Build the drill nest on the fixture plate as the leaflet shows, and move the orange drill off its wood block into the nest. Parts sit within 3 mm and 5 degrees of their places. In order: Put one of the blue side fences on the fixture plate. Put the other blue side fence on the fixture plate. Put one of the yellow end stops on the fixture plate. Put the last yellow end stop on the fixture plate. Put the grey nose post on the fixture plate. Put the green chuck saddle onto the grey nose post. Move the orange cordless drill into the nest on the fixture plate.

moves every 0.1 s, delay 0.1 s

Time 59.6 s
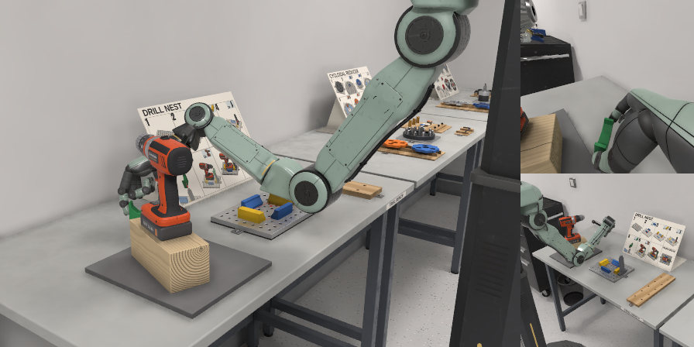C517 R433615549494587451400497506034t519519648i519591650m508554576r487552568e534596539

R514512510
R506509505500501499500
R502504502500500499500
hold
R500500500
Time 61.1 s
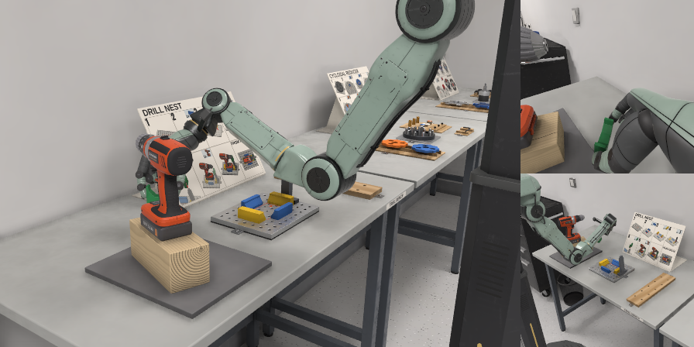C517 R440605554493587451400498510034t519519649i519591650m508554576r487552568e540586539

R500480500e500480500
R500479500e500480500
R500480500e501480500
R500480500e501480500
R500481500e501480499
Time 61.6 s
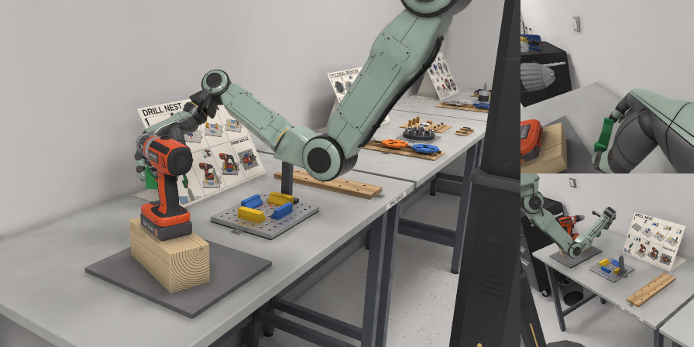C517 R440594554493587451400498510034t519519649i519591650m508554576r487552568e540577539

R500480500e501480500
R500479500e500480500
R500479500e500480500
R500480500e500480500
R500480500e501480500
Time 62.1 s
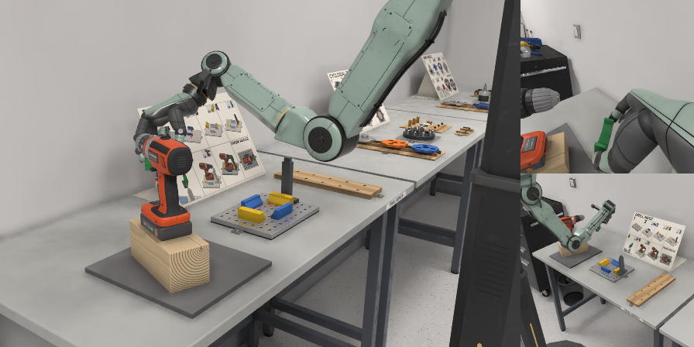C517 R440582554493587451400498510034t519519649i519591650m508554576r487552568e540563539

R500480500e501480500
R500480500e501480500
R500480500e501480500
R500480500e501480500
R500482500e501480499
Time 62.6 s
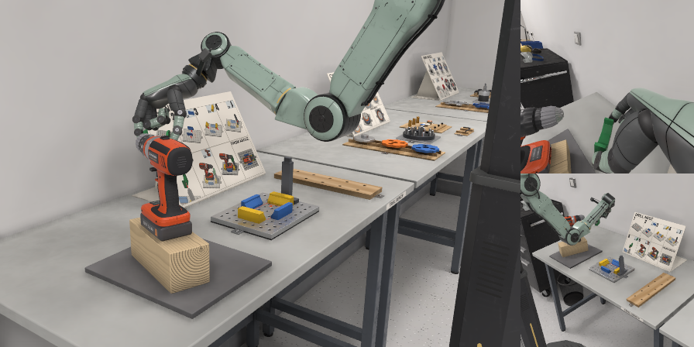C517 R440571554493587451400498510034t519519649i519591650m508554576r487552568e540552539

R500487500e502482499
R500492500e502488499
hold
hold
hold
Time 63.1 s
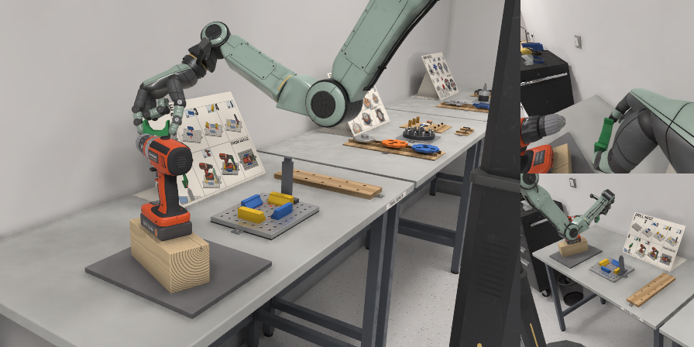C517 R440567554493587451400498510034t519519649i519591650m508554576r487552568e540547538

hold
R506494504500501500500
R514489509500503500500
R525492517500505500500
R535497524500506500500
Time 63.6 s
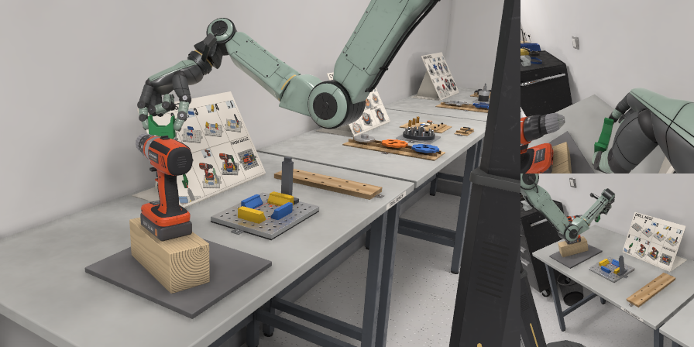C517 R446564558491587451401498514034t519519648i519591650m508554576r487552568e544548539

R544502529500508500500
R549505531500509500500
R550508532499509500500
R549510533499509499500
R550511533500508499500
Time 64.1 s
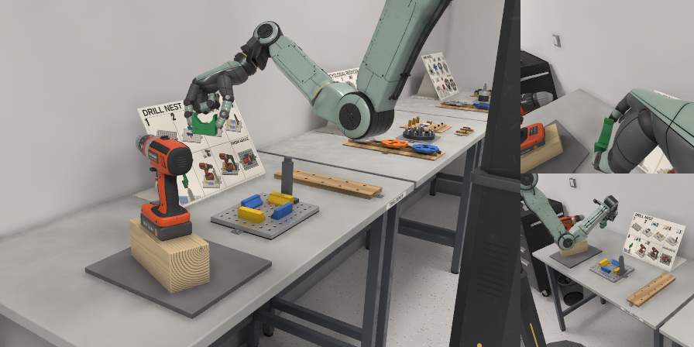C517 R471567575482587453405497531034t519519648i519591650m508554576r487552568e560554537

R551512532500508499500
R550513533500509499500
R549513533500509499500
R547513533500508499500
R544513532500508499500
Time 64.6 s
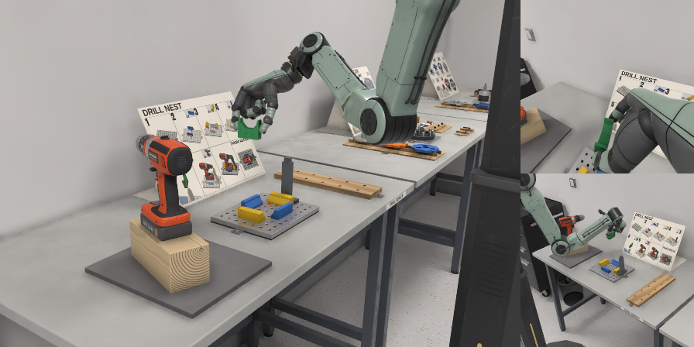C517 R496573592475586456411497545034t519519648i519591650m508554576r487552568e569556535

R542514530500508499500
R539515528500507499500
R534517524501506499500
R528519520501505499500
R517519512
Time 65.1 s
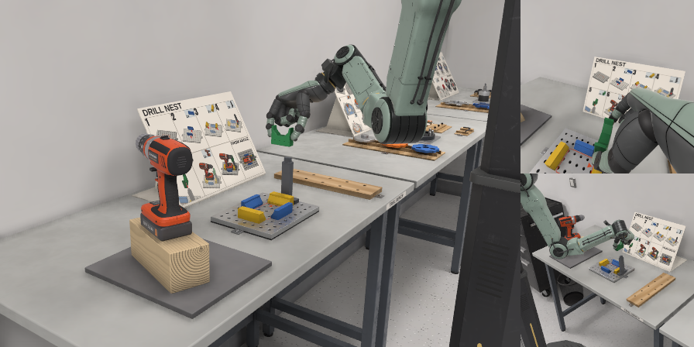C517 R516582607469586460418497557034t519519648i519591650m508554576r487552568e575556536

R507516506
R502509502501501499500
hold
R500500500500500500500
hold
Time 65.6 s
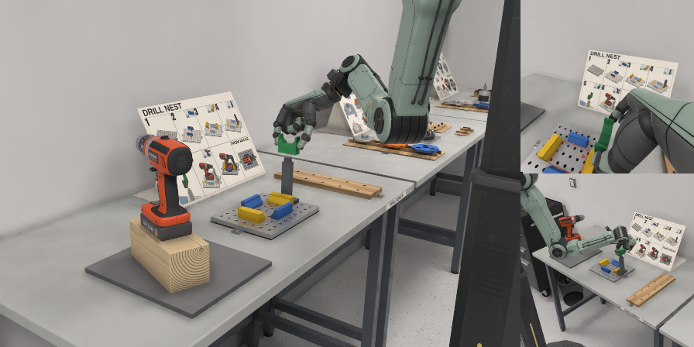C517 R520587610469587461419498558034t519519648i519591650m508554576r487552568e576556536

hold
R499500499500501500500
R498501498
R499504498
R500506499
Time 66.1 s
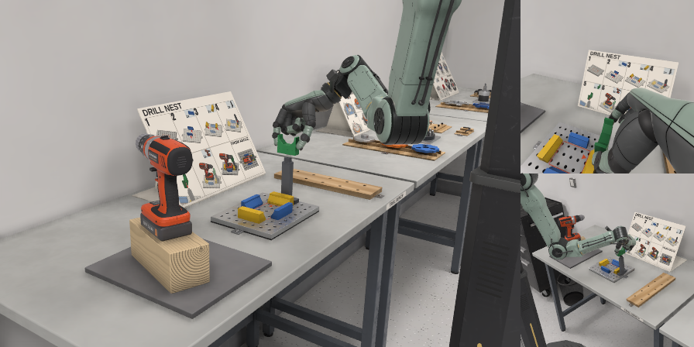C517 R519588609469587461419498559034t519519648i519591650m508554576r487552568e577556536

R500507500
R500506500
R500507500
R500508499
R500508499
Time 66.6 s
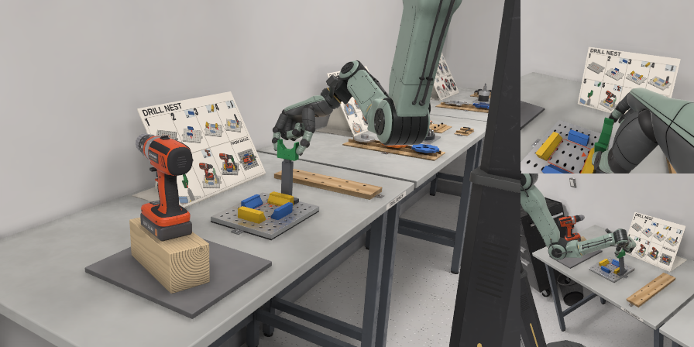C517 R519592609469586461419498559034t519519648i519591650m508554576r487552568e577556535

R500506500
R500503500
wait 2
R500501500t500507499i501493499
R500499499t500501500i500500501
Rt500499500i500501500
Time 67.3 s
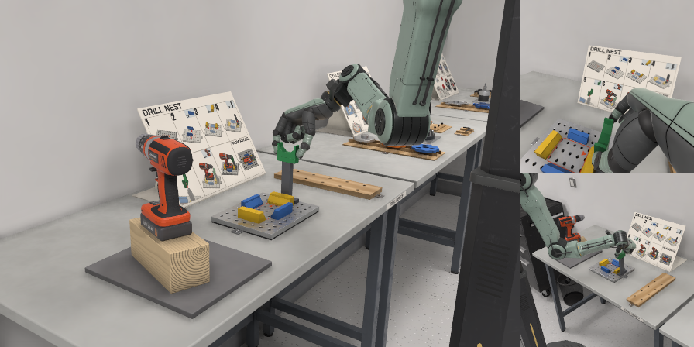C517 R519593609469587461419497559035t519519648i519591650m508554576r487552568e577556535

hold
Rt500499500i500500499
Rt500499500i500501500
Rt500495500i500505500m500500501r500500501
Rt500492500i500510500m500499506r500498505
R499498500t500491500i500511500m500498509r500499506
R499495500i500507500m500498509r500499506
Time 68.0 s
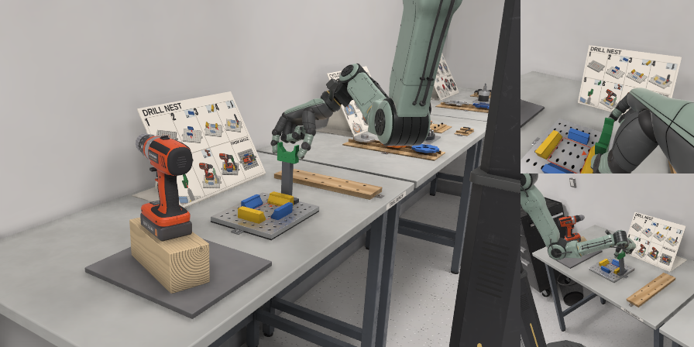C517 R519593609469587461419498559046t519512649i519600650m508553580r487551571e577556535

R500486500i500502500m500500507r500499506
R500476499r500498505
R495469492501497500500m500501503r500498504
R488466482502494499500
R478468468504489498500
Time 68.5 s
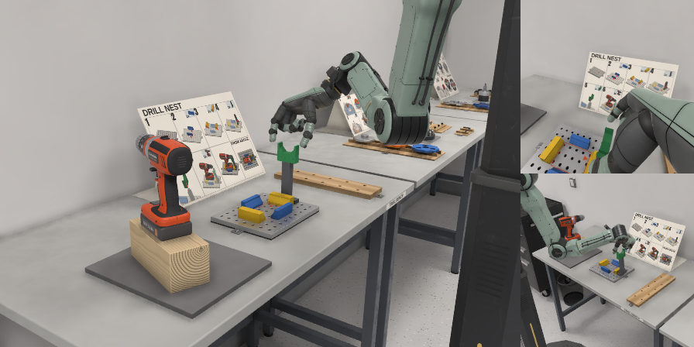C517 R518584608469587461418497558052t519507649i519605650m508552588r487549579e576556535

R469471457505485497500
R465474452505484497500
R464476451506483497500
R465479451506482498500
R465482451506482499500
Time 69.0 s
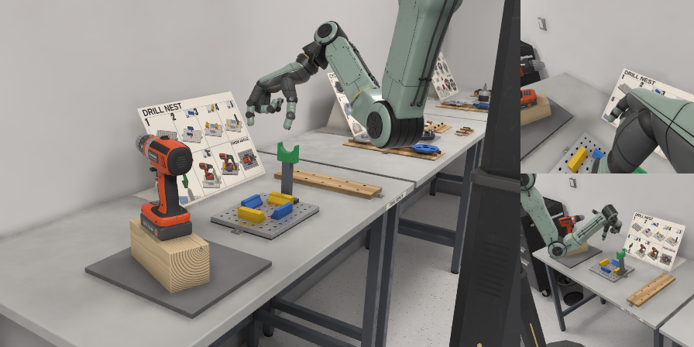C517 R501567582486593466405497531053t519507649i519605650m508553589r487548579e570557531

R465483450506482499500
R464483448506482500500
R464484447506483501500
R465485447506483501500
R467484447507482501500
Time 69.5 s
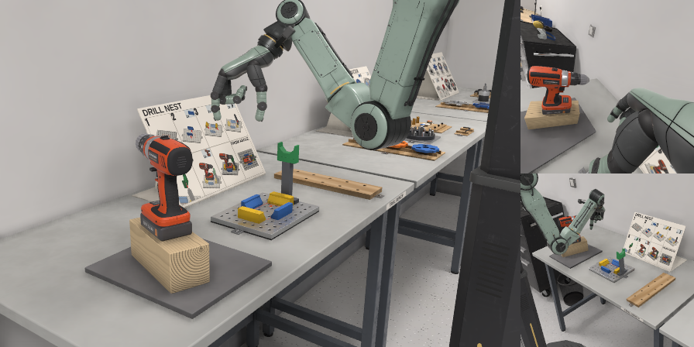C517 R485559557497597475400497501053t519507649i519605650m508553589r487548579e563556528

R468483446507482502500
R467486447506483502500
R466489448506483503500
R466490449506483503500
R467492451505483503500
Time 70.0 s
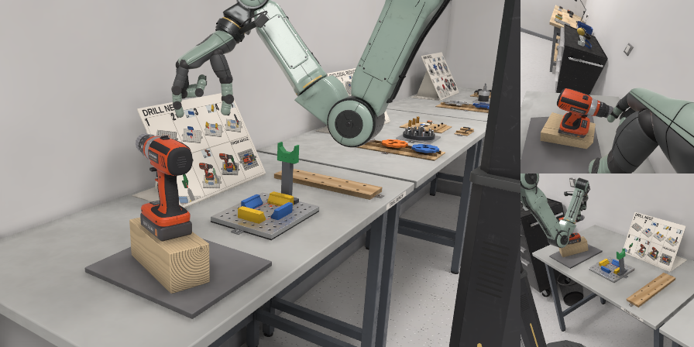C517 R466551526501600490406498465053t519507649i519605650m508553589r487548579e546552523

R470497454504485504500
R475503460504487504500
R484510473503491503500
R492513486501495502500
R497510495
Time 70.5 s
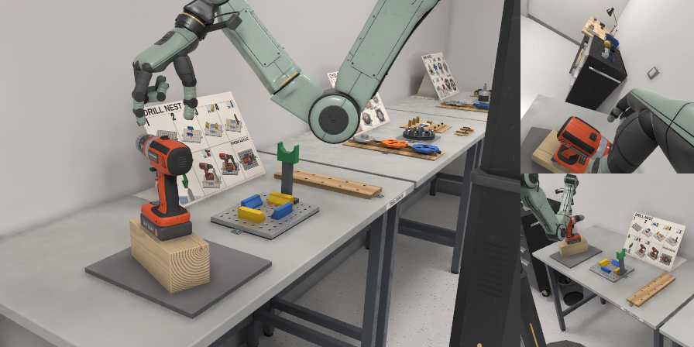C517 R454552507498600499416498445053t519507649i519605650m508553589r487548579e539550518

hold
hold
hold
hold
Rt500498501i501503501m499500505r500500501
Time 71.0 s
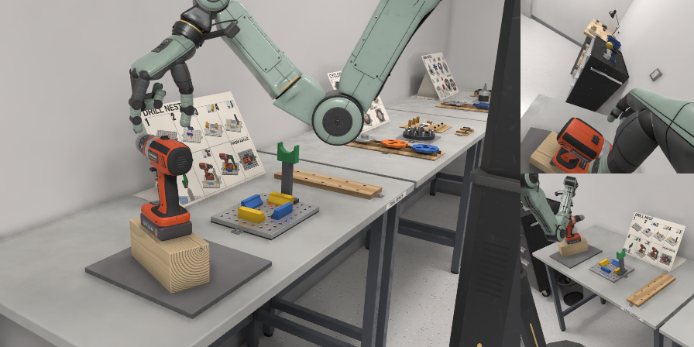C517 R453554505498600498417497444053t519507649i519605650m508553589r487548579e540551517

Rt500492501i503510501m499503524r500498515
Rt501485500i506515500m497529549r498512546
Rt501484498i507513499m498556550r497546562
Rt501488498i505510498m499566532r496575546
Rt500494499r499564518
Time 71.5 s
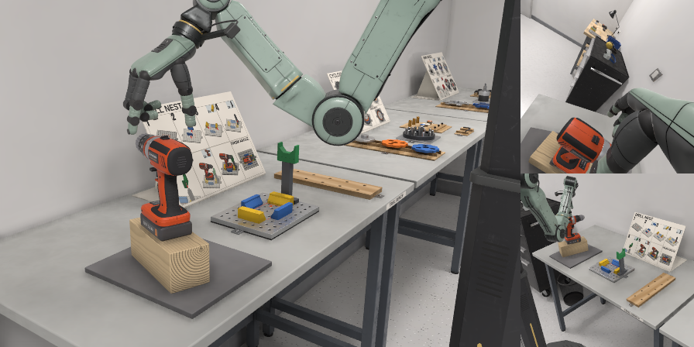C517 R453554505497600498417497444088t520493649i525620650m505579639r485560628e540551517

Rm500521501
Rr501512498
hold
Rm500501500
hold
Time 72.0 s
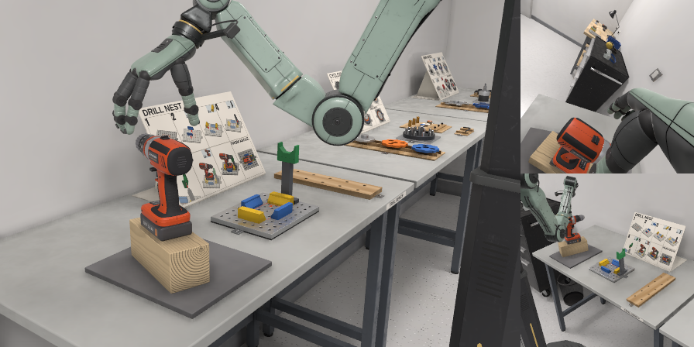C517 R453554505497600498417497444116t520487647i527625649m505625650r484626645e540551517

hold
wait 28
R500508500t500508501i500493501m500496500r500496500
R501516501t500512501i500489501m500493500r500493500
R501519501t500513501i500488501m500490500r500490500
R500518500t500511500i500490500m500490500r500490500
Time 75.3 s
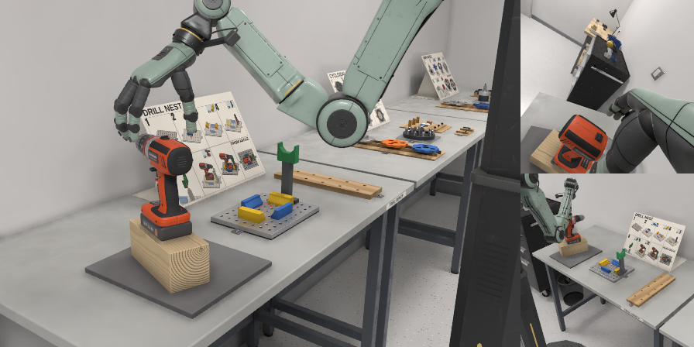C517 R453559506498600498417497444102t520497649i527616650m505620650r484621645e542552517

R500516500t500511500i500490500m500489500r500490500
R500514500t500511500i500489500m500489500r500490500
R501513500t500511500i500489500m500489500r500489500
R501512499t500511500i500489500m500490500r500489500
R501510500t500510500i500490500m500490500r500489500
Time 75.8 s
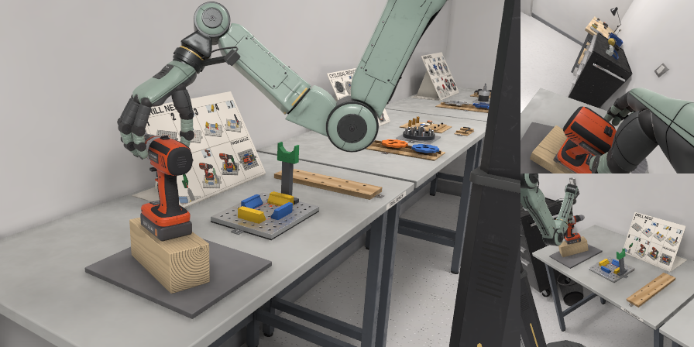C517 R453567506498600498417497444068t520514649i527599650m505603650r484604645e547554516

R500508500t500509500i500490500m500489500r500489500
R500506500t500508500i500489500m500489500r500489500
Rt500496500i500501500m500489500r500489500
R500502500m500489500r500489500
Rt501513498i500492498m500499499r500499500
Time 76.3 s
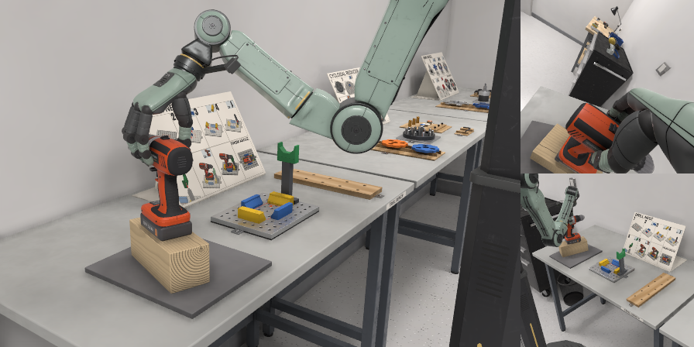C517 R453570505497600498417497444052t520518649i527590650m505588650r484587646e549554515

Rt502530494i500483497m500499498r500498500
Rt503541489i500478495m500496497r500496499
Rt502536490m500493497r500495499
Rt502536490i499478495m500490497
hold
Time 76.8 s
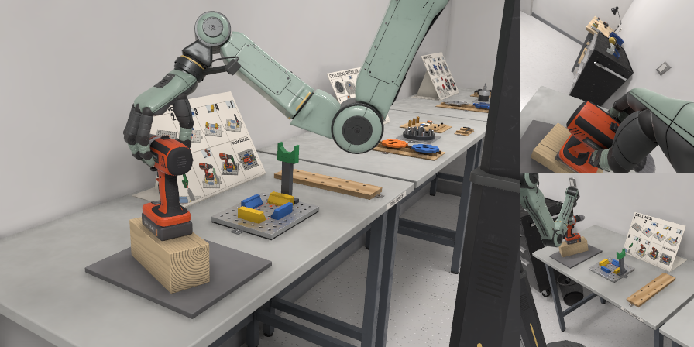C517 R453571506498600498417497444047t520522648i528588650m505587649r484587646e549554515

Rm501491498
hold
R500498500
R500493500
R501487502
R506482511500504501500
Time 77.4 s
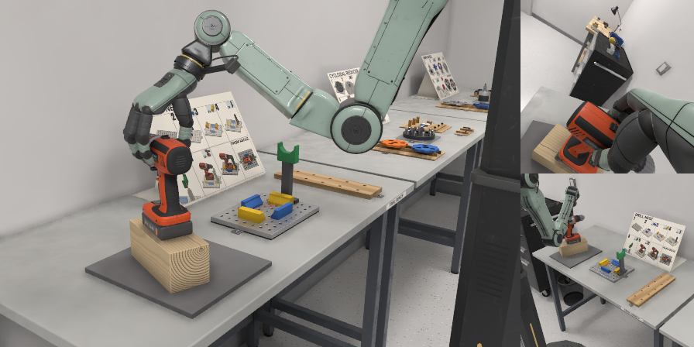C517 R453570506498600498417497444047t520522649i527588650m505587650r484586646e549554515

R514482522500509500500
R521485532500513500500
R525491538501516500500
R525497540501517500500
R525501541501518500500
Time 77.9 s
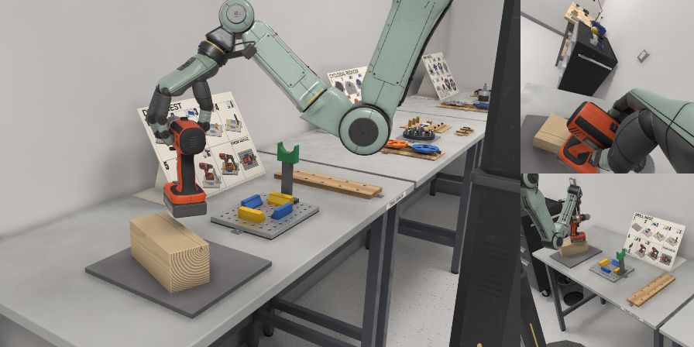C517 R463564523496600499406496466047t520522649i527588650m505587650r484586646e557556518

R526502541501518499500
R527502541500517499500
R527502541501517500500
R528502541501518500500
R528503540501518499500
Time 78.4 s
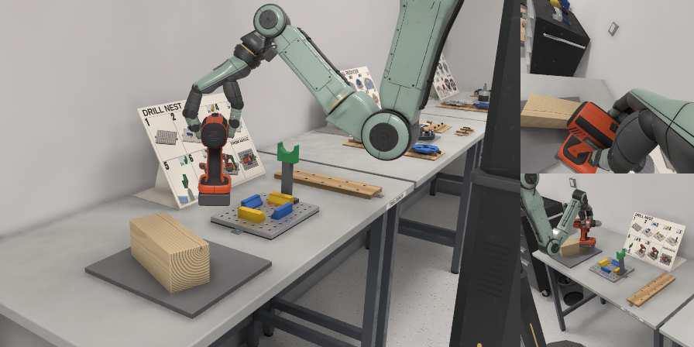C517 R478566546496600499400496500047t520522649i527588650m505587650r484586646e569559517

R526503540501518499500
R525503541501518499500t500536490
R526504541501517499500
R526505540501516499500
R525504539502516500500
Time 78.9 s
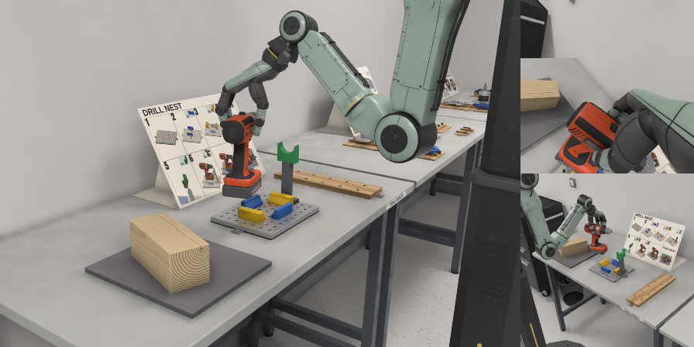C517 R491570567497600500404497529047t520522649i527588650m505587650r484586646e574559515

R524505536502516500500
R523507533501515499500
R520511529501513499500
R516513525501511499500
R510514515501507499500
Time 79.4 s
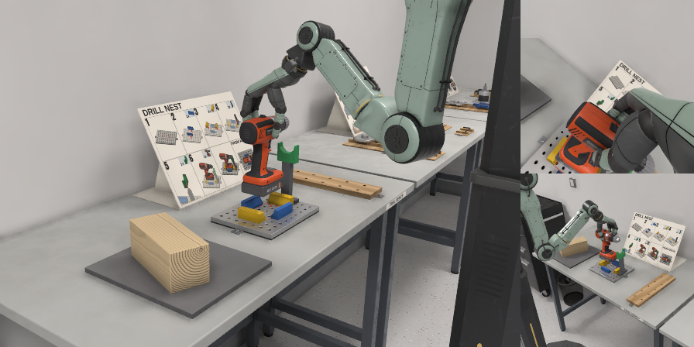C517 R503576586497600501417497555047t520522649i527588650m505587650r484586646e577559514

R505513506
R501507501
R500500499
R500497499
hold
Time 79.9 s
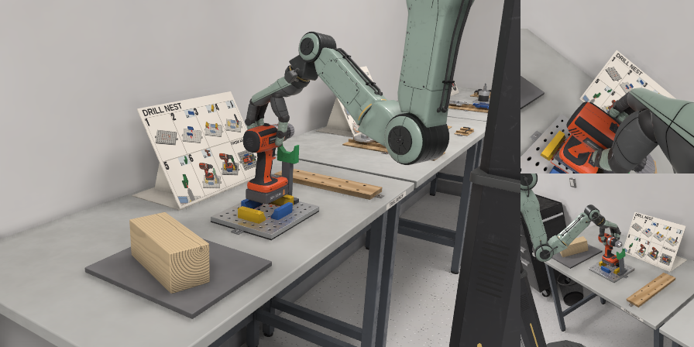C517 R504581588498600502418497557047t519522649i527588650m505587650r484587646e579559512

hold
R500498499500499500500
R500500498500498500500
R500504499
R500508499
